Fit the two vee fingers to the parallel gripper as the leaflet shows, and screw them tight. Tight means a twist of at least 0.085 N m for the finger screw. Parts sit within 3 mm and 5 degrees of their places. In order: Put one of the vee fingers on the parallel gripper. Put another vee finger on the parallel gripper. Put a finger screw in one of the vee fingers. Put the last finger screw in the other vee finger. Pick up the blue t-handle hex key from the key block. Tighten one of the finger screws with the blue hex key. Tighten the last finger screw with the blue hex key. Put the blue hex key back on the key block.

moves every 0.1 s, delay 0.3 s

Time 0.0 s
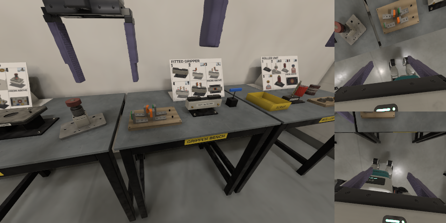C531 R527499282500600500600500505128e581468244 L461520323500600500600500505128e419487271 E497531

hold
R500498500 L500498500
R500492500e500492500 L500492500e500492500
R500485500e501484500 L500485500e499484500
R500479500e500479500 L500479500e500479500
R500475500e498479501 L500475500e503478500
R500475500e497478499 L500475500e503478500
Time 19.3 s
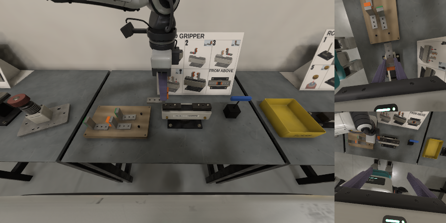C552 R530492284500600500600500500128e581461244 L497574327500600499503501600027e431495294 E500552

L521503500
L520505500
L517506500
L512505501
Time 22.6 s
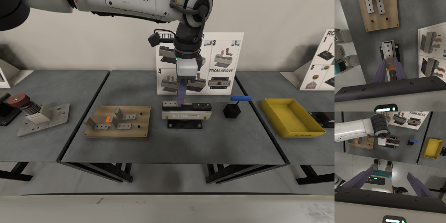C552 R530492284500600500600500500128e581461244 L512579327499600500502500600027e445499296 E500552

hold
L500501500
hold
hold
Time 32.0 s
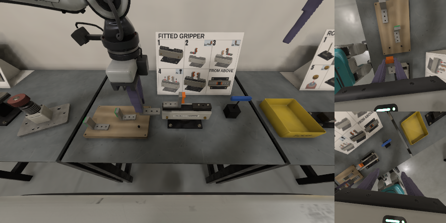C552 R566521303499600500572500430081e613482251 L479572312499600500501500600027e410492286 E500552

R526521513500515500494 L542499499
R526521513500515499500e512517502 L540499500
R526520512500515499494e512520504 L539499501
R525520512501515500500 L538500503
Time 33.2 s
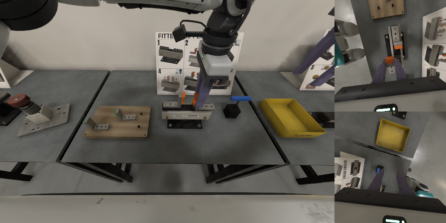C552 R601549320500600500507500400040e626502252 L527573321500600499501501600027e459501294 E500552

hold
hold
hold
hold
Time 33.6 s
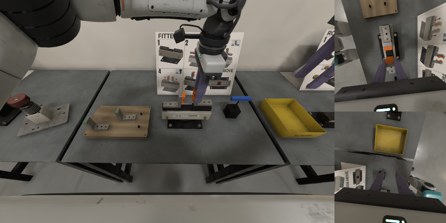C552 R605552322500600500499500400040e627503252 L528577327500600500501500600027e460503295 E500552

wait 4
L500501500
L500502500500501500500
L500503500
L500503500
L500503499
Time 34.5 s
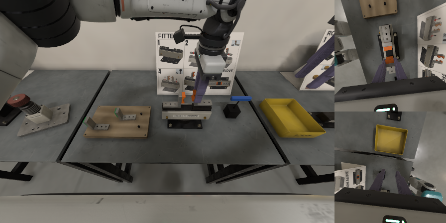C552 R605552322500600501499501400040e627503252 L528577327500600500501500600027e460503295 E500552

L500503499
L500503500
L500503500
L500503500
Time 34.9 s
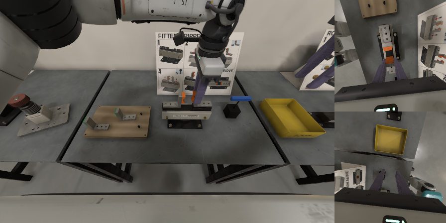C552 R605552322500600501499501400040e627503252 L528578326500600500502500600027e460504296 E500552

hold
hold
hold
hold
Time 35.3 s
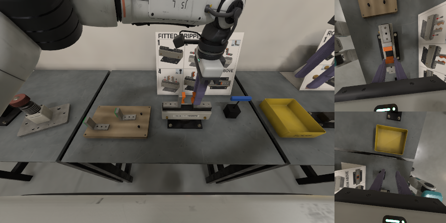C552 R605552322500600501499501400040e627503252 L528579327500600500502500600027e460504296 E500552

hold
hold
hold
hold
L500501500500500500514
L500501500500500500508
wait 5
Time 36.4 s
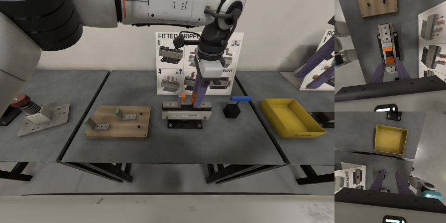C552 R605552322500600501499501400040e627503252 L528580327500600500502500600035e460504296 E500552

hold
L500493500
L499486500
L499476500e501488494
L497470500
L488473499
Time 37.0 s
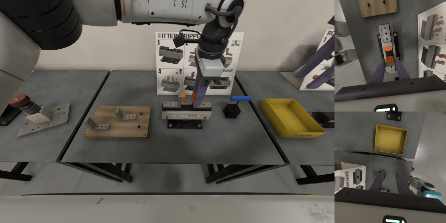C552 R605552322500600501499501400040e627503252 L528577327500600500502500600035e460503295 E500552

L476480500499500500500
L466489500
L459496500
L457499501
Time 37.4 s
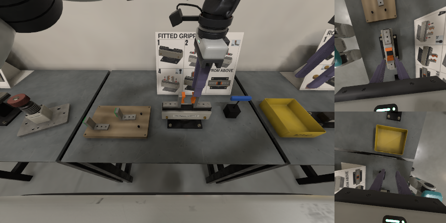C552 R605552322500600501499501400040e627503252 L522566327500600500502500600035e455497294 E500552

L457500502500500501497e462493497
L457503503
L457507503499500501505
L456512504
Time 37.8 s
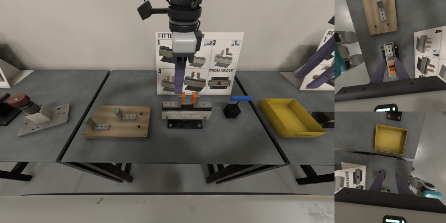C552 R605552322500600501499501400040e627503252 L506564327501600500502500600035e441495294 E500552

L457516504
L461519504500500500500
L466520503500500500495e473507495
L473522503
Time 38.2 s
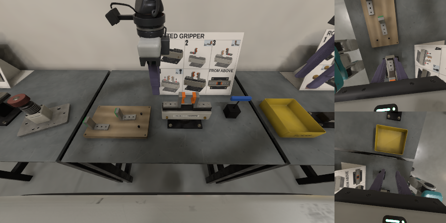C552 R605552322500600501499501400040e627503252 L485569329500600500502500600030e420496292 E500552

L481524502
L485530501
L487534501
L491537500
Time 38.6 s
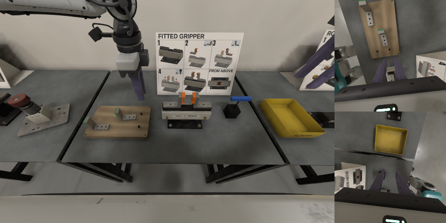C552 R605552322500600501499501400040e627503252 L474578330500600500502500600025e412499291 E500552

L495537500500500500503
L497529500e501510504
L499520499
L500510499
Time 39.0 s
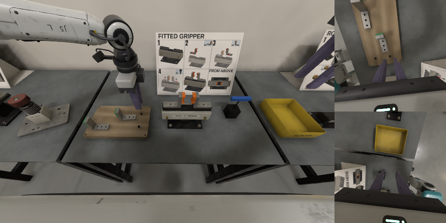C552 R605552322500600501499501400040e627503252 L469595330500600499502501600025e408507293 E500552

L500503500500500500496
hold
hold
hold
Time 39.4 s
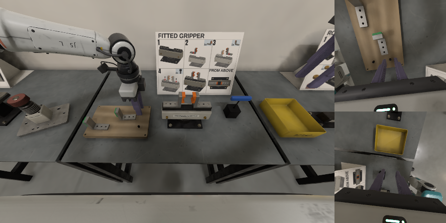C552 R605552322500600501499501400040e627503252 L469600330500600499502501600028e408508293 E500552

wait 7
L500504500500500500503
L500508500500500500497
L500510500
L500510499500500500493
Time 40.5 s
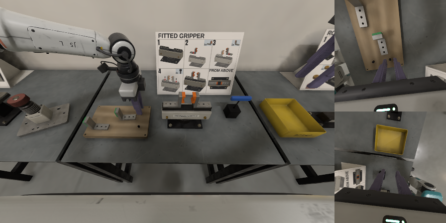C552 R605552322500600501499501400040e627503252 L469600330500600499502501600024e408508293 E500552

L500510499
L500509500
L500506500
hold
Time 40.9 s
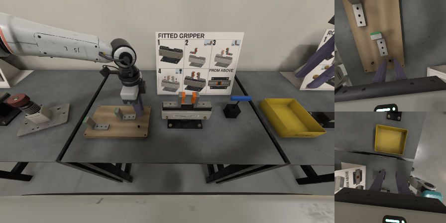C552 R605552322500600501499501400040e627503252 L469604330500600499502501600020e409511294 E500552

hold
hold
hold
hold
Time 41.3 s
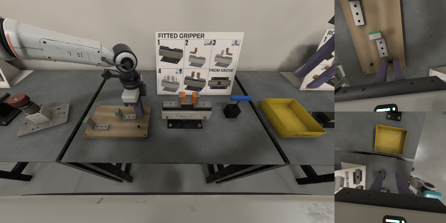C552 R605552322500600501499501400040e627503252 L469607330500600499503501600020e409511295 E500552

hold
hold
hold
L500500500500500500495
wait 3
L500500500500500500495
hold
L500500500500500500497
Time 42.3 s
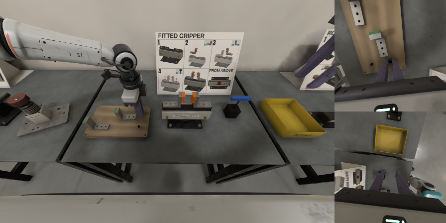C552 R605552322500600501499501400040e627503252 L469606330500600499502501600015e409511295 E500552

hold
L500500500500500500497
hold
hold
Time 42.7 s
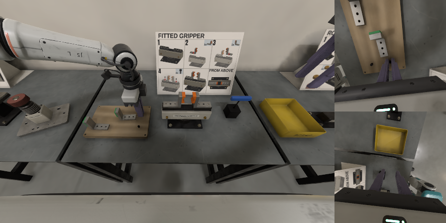C552 R605552322500600501499501400040e627503252 L469606330500600499502501600009e409511295 E500552

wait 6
L500497500
L500494500
L500490500
L500487500
L500484500
L500483500500499500500
L501484500500496500500
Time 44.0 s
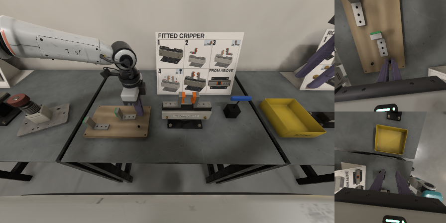C552 R605552322500600501499501400040e627503252 L469603330500600499502501600009e408510294 E500552

L502484500500493500500
L503484500500489500500
L504484500500486500500
L505484501500484500500e507487498
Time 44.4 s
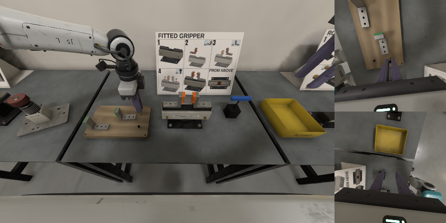C552 R605552322500600501499501400040e627503252 L469596330500600500498500600009e408506292 E500552

L506486501500482500500
L506487500500482500500
L506488499500482500500
L507488500500483500500
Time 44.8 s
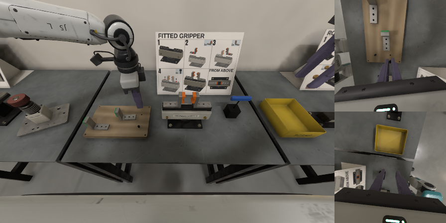C552 R605552322500600501499501400040e627503252 L471589330500600500477500597009e410502291 E500552

L507490499500485500500
L507490499500486500500
L508490499500486500500
L509491499500486500500
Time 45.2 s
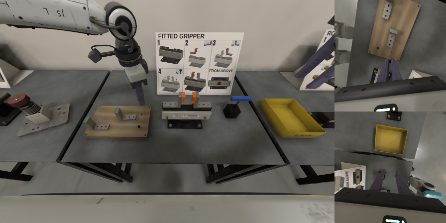C552 R605552322500600501499501400040e627503252 L474585330500600500454500589009e412499291 E500552

L510491498500486500500
L510491498500486500500
L510492498500486500500
L511493498500486500500
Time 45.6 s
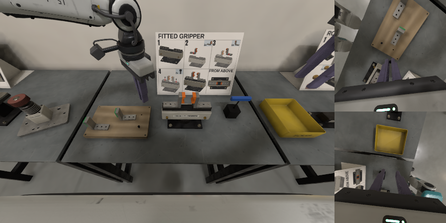C552 R605552322500600501499501400040e627503252 L477581329500600500436500577009e415496291 E500552

L512494498500486500500
L512495498500486500500e512491498
L512496497500486500500
L513497498500486500500
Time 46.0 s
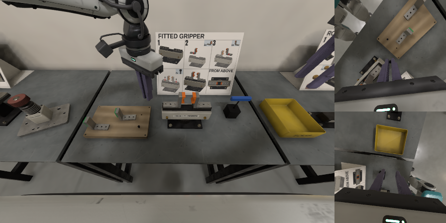C552 R605552322500600501499501400040e627503252 L483577328500600500419500559009e420493290 E500552

L513499499500485499500
L514501499500484499500
L514501499500483500500
L516502499500483500500
